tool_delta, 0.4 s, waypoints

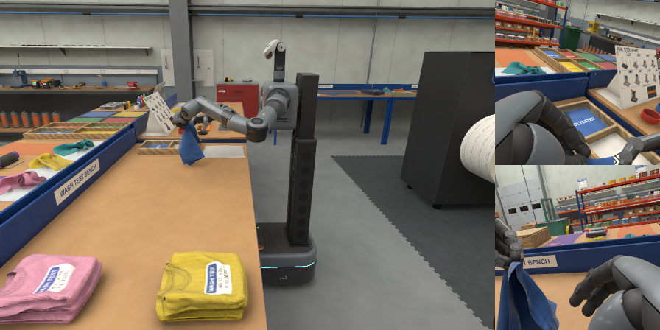R -288 426 1739, -15 63 -76, -98 -18 5, 46, tips 16 15 124, 26 78 125, 6 78 125, -15 78 121. L -329 363 1632, 19 64 74, 95 5 -29, 0, tips 17 -45 120, 24 -56 124, 6 -56 124, -13 -51 121. Base. Camera 606, 0 35 94, 100 -1 0

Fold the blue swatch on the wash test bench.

R500500500500501500500t500500500i500500500m500499500r500500500 L500500500t505478489i498518492m500508496r500500500 B500500500
